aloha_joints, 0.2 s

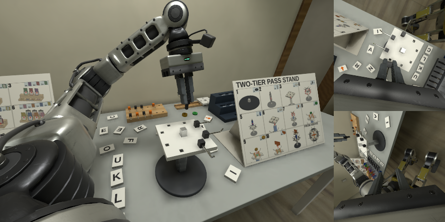R joints 128 63 -102 120 -31 69 40, 304 -108 1012, -17 68 -71, 18 -69 -71, 36. L joints 98 66 -63 99 117 -113 -57, 382 292 999, -3 -30 -95, -98 21 -3, 13. Torso joints 257. Base. Head 48 29. Camera 101 68 1156, 58 65 -49, 74 -67 0
[1.713, 1.146, -1.107, 1.734, 2.035, -1.964, -0.996, 0.12, 2.231, 1.098, -1.787, 2.095, -0.544, 1.210, 0.694, 0.33, 0.257, 0.000, 0.000, 0.000, 0.839, 0.507]

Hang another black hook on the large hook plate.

[1.654, 1.149, -1.141, 1.724, 2.060, -1.963, -1.218, 0.00, 2.229, 1.098, -1.788, 2.096, -0.545, 1.209, 0.693, 0.33, 0.258, 0.000, 0.000, 0.000, 0.839, 0.507]
